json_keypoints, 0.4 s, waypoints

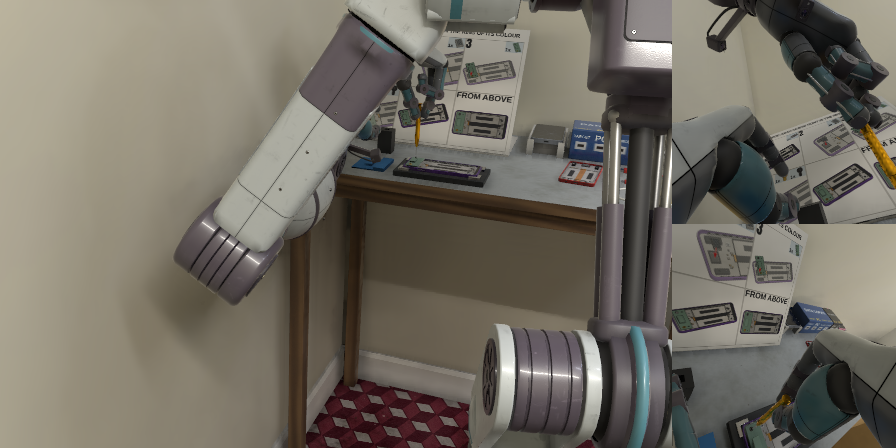R 633 249 944, -2 -5 -100, 52 -85 3, 0, tips 22 48 152, 25 70 154, 9 56 78. L 706 349 905, 88 -31 -36, -41 -10 -91, 12, tips 22 -35 154, 23 -82 155, 9 -54 92. Base. Camera -817 214 1254, 92 13 -37, 15 -99 3
{"right": {"points": [634.8, 255.4, 1063.7, 627.4, 257.8, 943.5, 637.8, 240.8, 944.2], "thumb": [22.5, 48.4, 152.2], "index": [25.0, 70.1, 153.7], "middle": [9.0, 55.5, 78.4]}, "left": {"points": [600.9, 386.1, 948.3, 699.7, 347.2, 890.0, 713.0, 350.5, 919.4], "thumb": [21.5, -34.9, 153.6], "index": [23.5, -81.7, 154.8], "middle": [8.7, -53.9, 92.5]}, "base": [0.0, 0.0, 0.000]}

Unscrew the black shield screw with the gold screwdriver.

{"right": {"points": [633.8, 255.6, 1062.1, 626.3, 256.2, 941.9, 640.6, 242.3, 942.6], "thumb": [25.7, 63.3, 146.7], "index": [27.4, 54.7, 147.9], "middle": [9.0, 55.6, 78.4]}, "left": {"points": [601.3, 386.4, 948.7, 700.0, 347.6, 890.3, 713.5, 350.9, 920.0], "thumb": [21.7, -34.7, 153.6], "index": [23.4, -81.8, 154.8], "middle": [8.6, -54.2, 92.8]}, "base": [0.0, 0.1, 0.000]}
